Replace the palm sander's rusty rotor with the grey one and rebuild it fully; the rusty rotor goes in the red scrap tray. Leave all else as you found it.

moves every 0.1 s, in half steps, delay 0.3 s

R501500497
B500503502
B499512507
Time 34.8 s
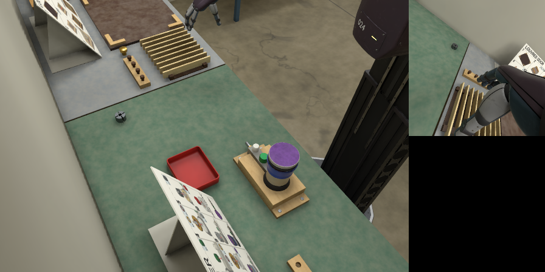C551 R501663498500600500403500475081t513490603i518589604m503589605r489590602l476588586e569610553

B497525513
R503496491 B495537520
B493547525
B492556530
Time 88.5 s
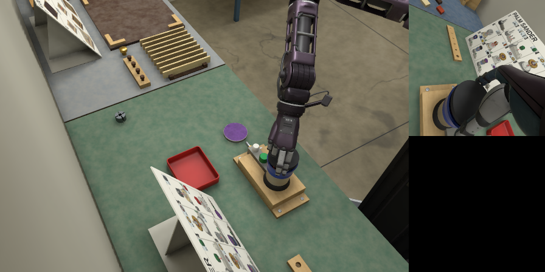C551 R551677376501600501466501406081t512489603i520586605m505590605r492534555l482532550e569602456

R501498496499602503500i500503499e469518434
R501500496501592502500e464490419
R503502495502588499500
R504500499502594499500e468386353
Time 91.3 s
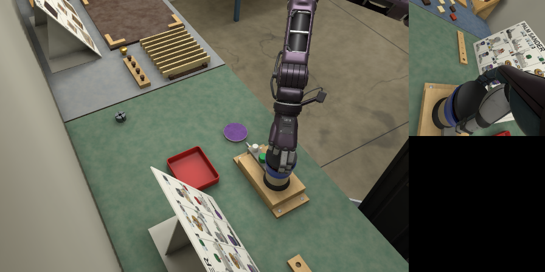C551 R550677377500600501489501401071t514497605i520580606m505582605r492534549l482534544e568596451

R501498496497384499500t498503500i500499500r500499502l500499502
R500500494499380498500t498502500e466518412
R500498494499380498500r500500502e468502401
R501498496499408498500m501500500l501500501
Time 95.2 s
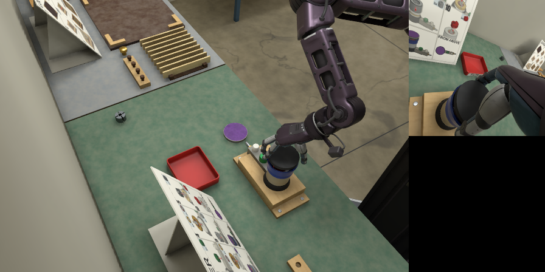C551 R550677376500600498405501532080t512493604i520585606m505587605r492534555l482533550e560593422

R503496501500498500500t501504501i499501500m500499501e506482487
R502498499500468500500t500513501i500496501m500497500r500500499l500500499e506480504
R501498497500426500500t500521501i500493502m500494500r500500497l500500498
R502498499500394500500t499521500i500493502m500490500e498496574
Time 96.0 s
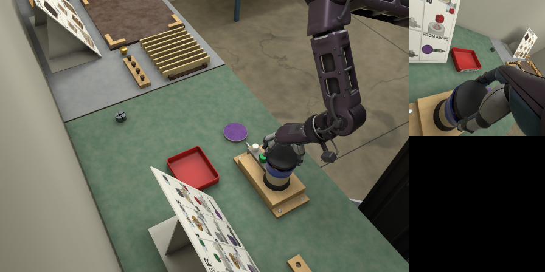C551 R550677376500600500405500532070t513500605i520584606m504583605r492534553l482533548e562584414

R500500500500382500500
R500500500500394500500r500501498l500501498
R500500500498414501500
R499502498498430501500
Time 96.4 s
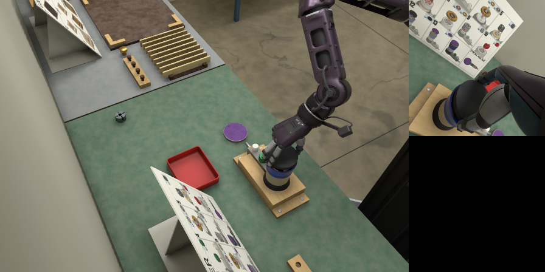C551 R550677376501600501415501448070t513500605i520582606m505582605r491534550l482533546e565591443

R499502498500436500500r500501498l500501499
R497502499500442500500
R497500497500448500500e499510503
R497502497500450500500e499528509
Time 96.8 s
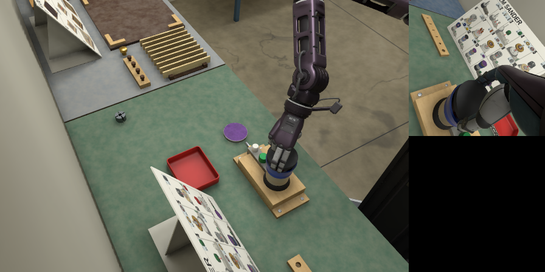C551 R551677377500600501455501410070t513500605i520582606m505583605r492535549l482534544e568593451

R499502496500450500500
R499502496499444498500e501558516
R499502496499424498500t497519500e495576504
R499502496499404498500
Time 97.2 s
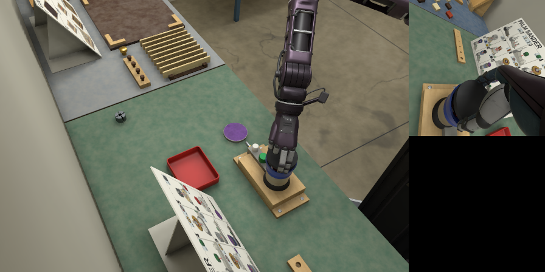C551 R550677377500600501485501401070t513500605i520582606m505582605r492536547l481535543e568595452

R499502496499388498500
R501502496499382498500
R501502496499380498500e466510408
R501502496499386498500e468496401
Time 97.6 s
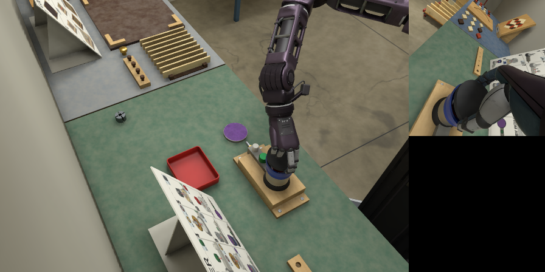C551 R550677377500600501539501408070t513500605i520582606m505583605r492536547l481535543e565608449

R501500496500424500500
R501500496502464499500
hold
hold
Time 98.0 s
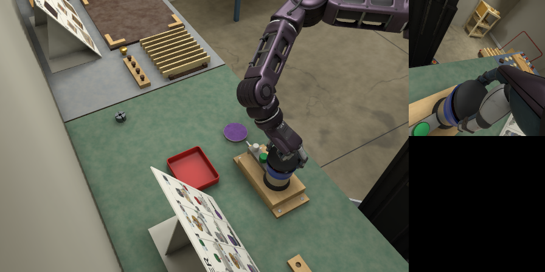C551 R550677377500600499588500452070t512500605i520582606m505583605r492536547l481535543e561609437

hold
R503494495
R503488495
R503486495
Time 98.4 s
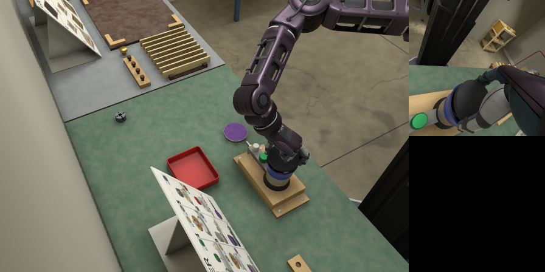C551 R550677377501600500594500467070t512500605i520582606m505583605r492536547l481535543e560609432

hold
Rt499516499i500494501m500489499
hold
hold
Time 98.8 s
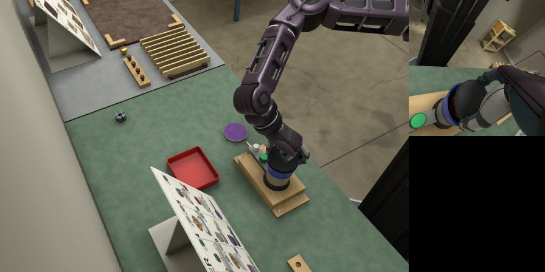C551 R550675376500600500594500467065t511504605i520581607m506581605r492536547l482535543e560609432

Rt502518500
hold
R503498501
Rt503520500i498495501
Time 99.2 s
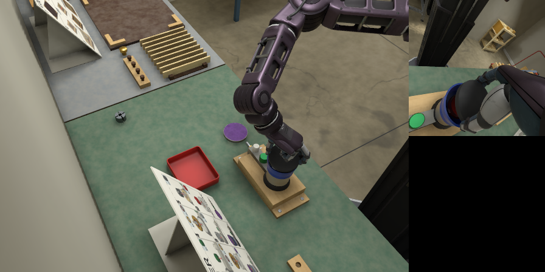C551 R550675376501600500594500467067t509501604i521581606m506582605r492536547l482535543e560608432

hold
hold
R518494465499512503500
R532488429497526505500e496490482
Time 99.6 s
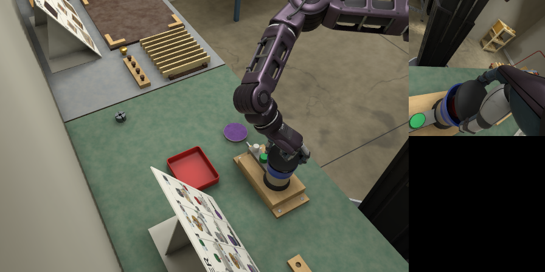C551 R550675377501600500594500467069t511500605i521582606m505582605r492536547l482535543e560608433

R542488402498536507500e494486468
R542494396498540507500e495486464
R544504400498540507500e494490456
R540514407497540505500e496494455
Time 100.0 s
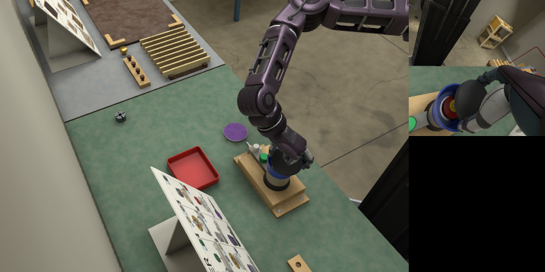C551 R552674371499600500592501460070t512500605i520582606m505582605r492536547l482535543e560608431

R535528419497540505500e497500457
R529544432496538506500e498508461
R523562448496534506500e498520461
R518580465497528505500e500526462
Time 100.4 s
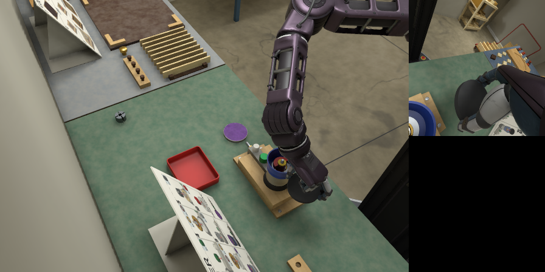C551 R559675352495600500578504438070t512500605i520582606m505583605r492536547l482535543e559605423

R512590479499524504500e502540472
R507592489497522505500e503542476
R505592496497520505500e504548480
R502582499497518503500t499520499e505540484
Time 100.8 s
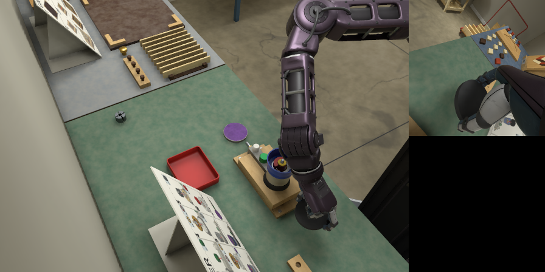C551 R563686342492600500562505422070t512500605i520582606m505583605r492536547l482535543e558608415

R503566501499512503500e505536484
R503540501e504526492
R504516499
hold
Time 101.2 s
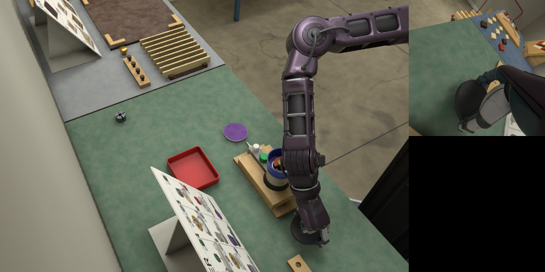C551 R564705340490600500550505414070t512500604i520582606m505583605r492536547l482535543e559619410

R502500499
hold
hold
Rt500510501i500497501m500493501
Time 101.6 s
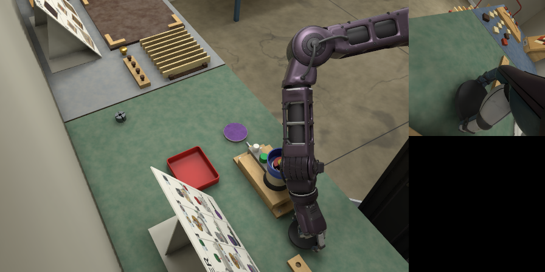C551 R564709341489599500549505413070t511500604i520582606m505583605r492536547l482535543e560620409

Rt500499500i500499500m500499500
Rt500498500i500502500m500502500
Rt500497500i500502499m500504500
Rt501493499i500504499m500506500r500500501l500500501
Rt501493499i500506498m500502500r500497503l501498503
